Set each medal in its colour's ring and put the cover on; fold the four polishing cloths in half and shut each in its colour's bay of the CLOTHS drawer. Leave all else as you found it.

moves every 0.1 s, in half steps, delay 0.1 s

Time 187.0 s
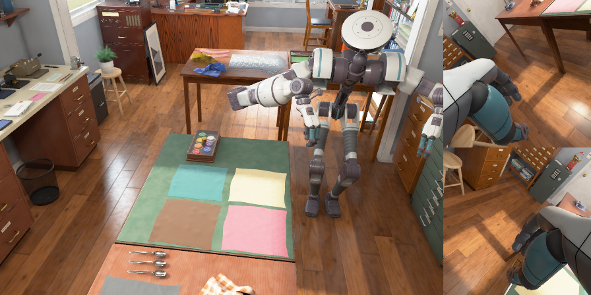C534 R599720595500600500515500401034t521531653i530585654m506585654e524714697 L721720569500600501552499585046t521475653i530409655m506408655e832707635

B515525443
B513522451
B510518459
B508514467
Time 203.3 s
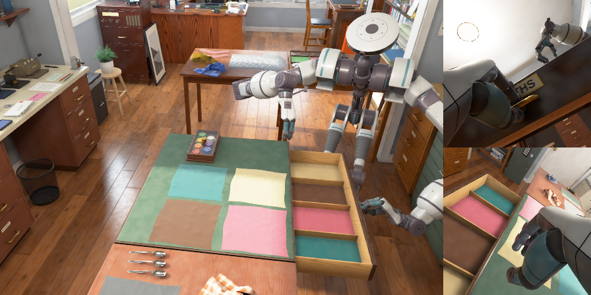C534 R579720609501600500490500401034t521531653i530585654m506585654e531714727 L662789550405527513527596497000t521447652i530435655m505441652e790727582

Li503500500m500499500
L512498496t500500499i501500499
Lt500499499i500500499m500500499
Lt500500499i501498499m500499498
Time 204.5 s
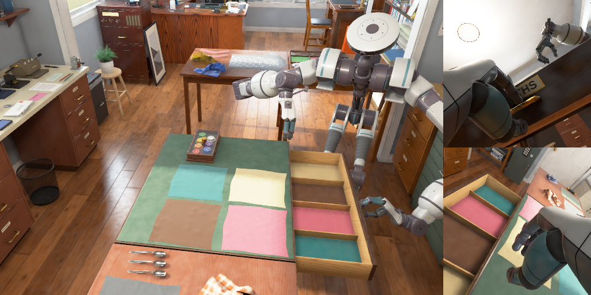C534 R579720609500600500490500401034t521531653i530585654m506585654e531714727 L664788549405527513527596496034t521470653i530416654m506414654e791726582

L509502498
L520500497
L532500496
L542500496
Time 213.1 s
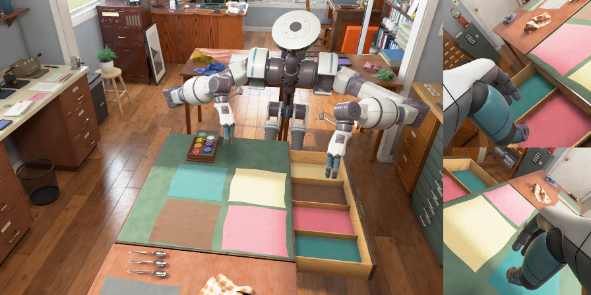C534 R505720597500600501513500401034t521531653i530585654m506585654e432714700 L613725543499600498531502595051t521477653i530407654m505406654e725696616

B507468510
B507470510
B506472509
B506473509
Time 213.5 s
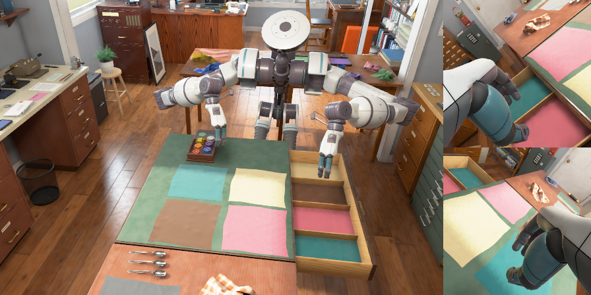C534 R496720594500600500516500401034t521531653i530585654m506585654e419714695 L606724543499600498528502596051t521477653i530407654m505406654e715696620

B505475508
B505478507
B504481506
B504483506
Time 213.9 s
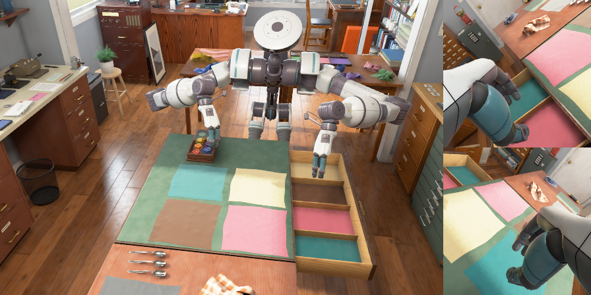C534 R488720592500600501518500402034t521531653i530585654m506585654e409714691 L599725543500600498526502596051t521477653i530407654m505406654e707696623

B503485505
B503487504
B502490503
B501493502
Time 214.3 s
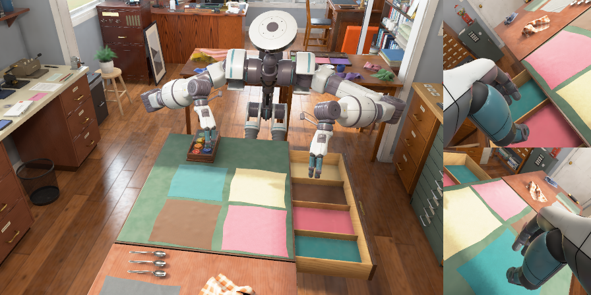C534 R484720590500600501520500402034t521531653i530585654m506585654e404714688 L596725543500600498525502597051t521477653i530407654m505406654e702696624

B501496502
hold
hold
hold
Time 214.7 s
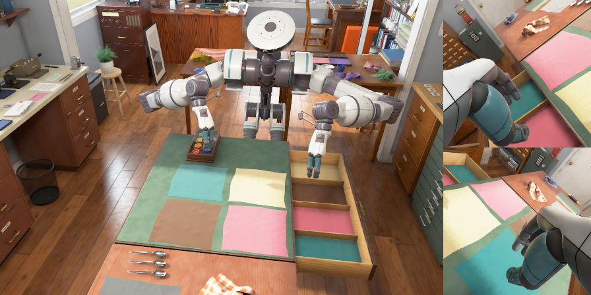C534 R483720589500600500521500402034t521531653i530585654m506585654e402714687 L595724543500600498524502597051t521477653i530407654m505406654e701696625

hold
hold
R504504488t500496500i500504500m500504500 L496502495
R510508475t500493500i500508500m500508500 L489506487
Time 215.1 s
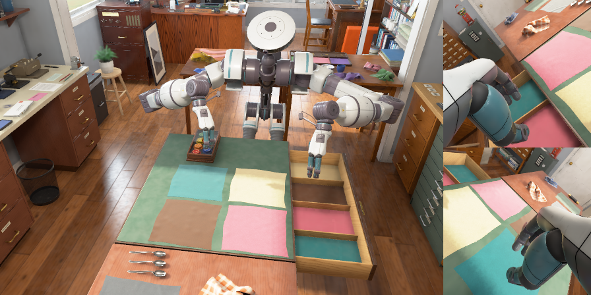C534 R483720589500600500520500402034t521531653i530585654m506585654e402714687 L595724543500600498524502597051t521477653i530407654m505406654e701696625

R514512463500502500500t500493500 L482510479
R517516453500504500500 L475512473500502500500
R520520442498504501500 L469514466
R522522431498504501500 L465518461
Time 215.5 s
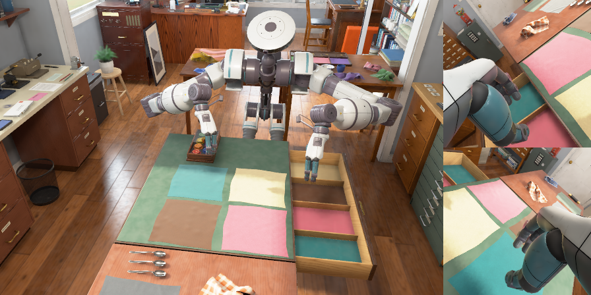C534 R486722581500600501519501402049t521524653i530593654m506593654e405717680 L591726538499600498525502597051t521477653i530407654m505406654e697697622

R526524423498504501500 L459522457498502501500
R526524419498504501500 L456522454
R527526416496504501500 L458522453498502501500e457506469
R529526415496506499500 L458520453498502501500
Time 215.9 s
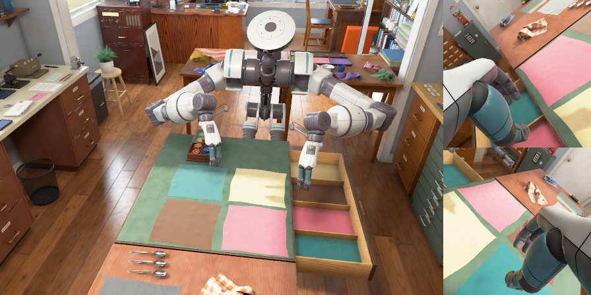C534 R491727565500600501516500401049t521523653i530593654m506593654e414722667 L582731529499600498526502597051t521477653i530407654m505406654e689700615

R532526417 L460518453498502501500
R533528418496504501500e546512445 L458520453498502501500
R534528416496504501500e548508445 L460520453498502501500
R534524416496506501500e549506447 L461522455498502501500
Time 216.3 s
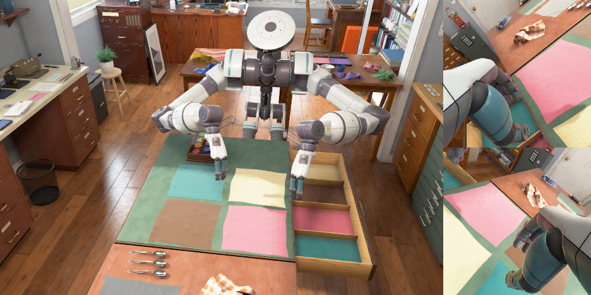C534 R498733547500600499513499401049t521523653i530593654m506593654e424725654 L574735519499600498527502596051t521477653i530407654m505406654e679701608

R532522417496506499500 L459520455497502499500
R529520415496504499500 L457520456497502499500
R529520413496504499500 L454518455498502501500
R531520413496504501500 L454522455498502501500e450506479
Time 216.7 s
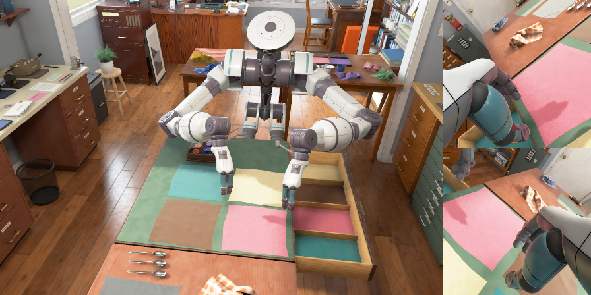C534 R504737529500600499509498400049t521523653i530593654m506593654e435726642 L565739510500600498529502596051t521477653i530407654m505406654e668703603

R531524415496504501500 L457524458498502501500e450502479
R528524418496506501500 L463526460498502501500
R524532430496506499500 L471530466
R519536440 L479538469
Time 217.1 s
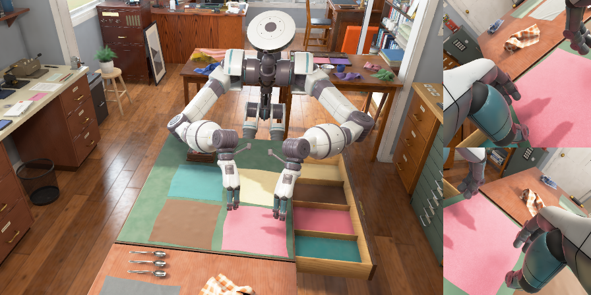C534 R511743512500600498506498400049t521523653i530593654m506593654e448725632 L556745501499600498530502595051t521477653i530407654m505406654e657704598

R513542453 L489540476
R508542463 L494538483
R503540478e512510498 L498534488
R502534487e504508501 L497528491
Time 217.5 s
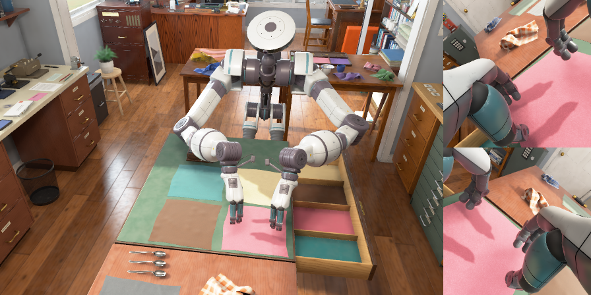C534 R513751502500600497505497400049t521523653i530593654m506593654e456727627 L554753496499600498530503595051t521477653i530407654m505406654e651708597

R499526492 L500518494
R500520494 L501512496
R499510496 L503506497498500501500
hold
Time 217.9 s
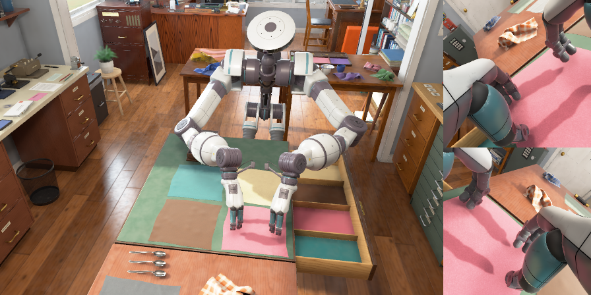C534 R513756501500600496505496400049t521523653i530593654m506593654e457728627 L554756495499600497530503595051t521477653i530407654m505406654e650710597

L501500502
hold
hold
hold
R501508497 L501508497
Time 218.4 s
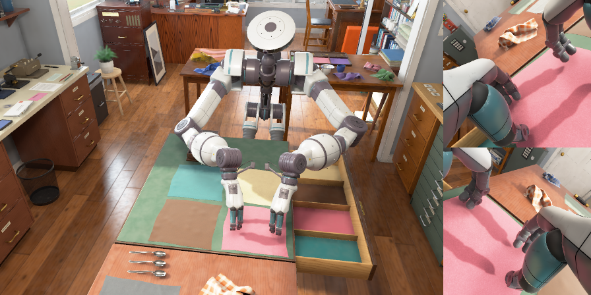C534 R513756501500600496505496400049t521523653i530593654m506593654e457729627 L554756495499600496530504595051t521477653i530407654m505406654e650710597

R501514497 L501514497
R501516497 L501518497
R499514498 L501514497e500498500
R500510500 L500510500
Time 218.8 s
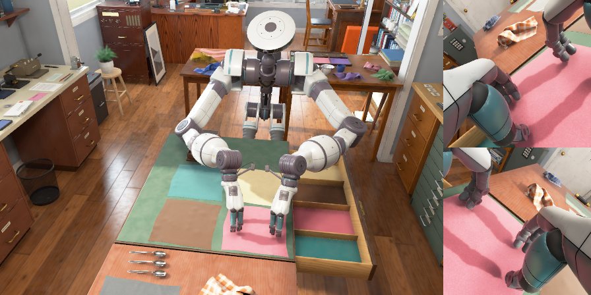C534 R513759500500600496505496400049t521523653i530593654m506593654e458729627 L554759495499600497530504595051t521477653i530407654m505406654e650711597

R498506501 L500504500
hold
R500502500
hold
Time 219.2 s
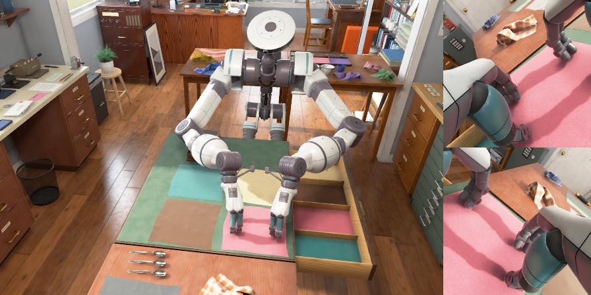C534 R513760500500600496505496400049t521523653i530593654m506593654e458730628 L554760495499600496530504595051t521477653i530407654m505406654e650711597

R500500500
hold
R500502500 L500502500
R500504500 L500506500
hold
Lt500500501
Rt500499500
